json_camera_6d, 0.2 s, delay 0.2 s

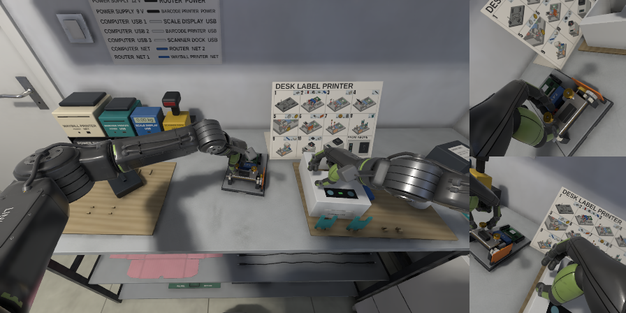R 230 51 541, -26 52 81, -8 -85 52, 29, tips 15 25 125, 23 69 125, 6 69 125, -10 40 66, -22 39 59. L 8 33 649, 1 71 70, -50 61 -61, 23, tips 16 -28 124, 24 -65 126, 6 -67 125, -10 -41 63, -22 -40 57. Base. Head 0 43. Camera 1382, 0 -72 -69
{"right": {"position": [0.230, 0.051, 0.541], "rotation": [-0.962, -0.075, -0.261, -0.075, -0.849, 0.522], "gripper": 0.029, "thumb": [0.015, 0.025, 0.125], "index": [0.023, 0.069, 0.125], "middle": [0.006, 0.069, 0.125], "ring": [-0.010, 0.040, 0.066], "little": [-0.022, 0.039, 0.059]}, "left": {"position": [0.008, 0.033, 0.649], "rotation": [0.866, 0.344, -0.362, -0.500, 0.613, -0.612], "gripper": 0.023, "thumb": [0.016, -0.028, 0.124], "index": [0.024, -0.065, 0.126], "middle": [0.006, -0.067, 0.125], "ring": [-0.010, -0.041, 0.063], "little": [-0.022, -0.040, 0.057]}, "base": [0.000, 0.000, 0.000], "head": [0.000, 0.758]}

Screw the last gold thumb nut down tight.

{"right": {"position": [0.229, 0.052, 0.541], "rotation": [-0.962, -0.075, -0.261, -0.076, -0.849, 0.523], "gripper": 0.029, "thumb": [0.015, 0.025, 0.125], "index": [0.023, 0.069, 0.125], "middle": [0.006, 0.068, 0.125], "ring": [-0.010, 0.040, 0.066], "little": [-0.021, 0.039, 0.060]}, "left": {"position": [0.009, 0.032, 0.650], "rotation": [0.943, -0.228, 0.240, 0.331, 0.667, -0.668], "gripper": 0.022, "thumb": [0.015, -0.028, 0.124], "index": [0.024, -0.065, 0.125], "middle": [0.006, -0.066, 0.125], "ring": [-0.010, -0.041, 0.065], "little": [-0.021, -0.040, 0.059]}, "base": [0.000, 0.000, 0.000], "head": [0.000, 0.758]}
